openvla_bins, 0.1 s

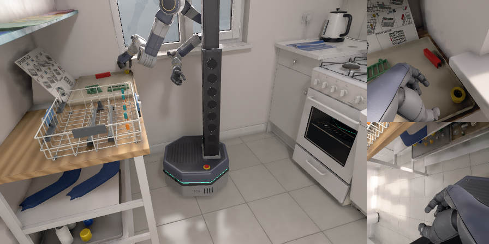R -9 -266 1466, 59 55 -58, -64 77 8, 12, tips 15 27 124, 15 66 125, 7 43 74, -10 41 66, -21 39 60. L -411 -392 1592, -6 55 83, 97 -17 18, 31, tips 15 -15 124, 15 -78 125, 6 -44 75, -10 -40 66, -21 -39 60. Base. Camera 1328, -6 -86 -50

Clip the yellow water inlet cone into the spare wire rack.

128 128 128 128 128 128 33 128 128 128 128 128 128 128 128 128 128 128 128 128 128 128 127 129 138 131 128 129 83 128 128 128 128 128 128 128 128 128 128 128 128 128 128 128 128 128 128
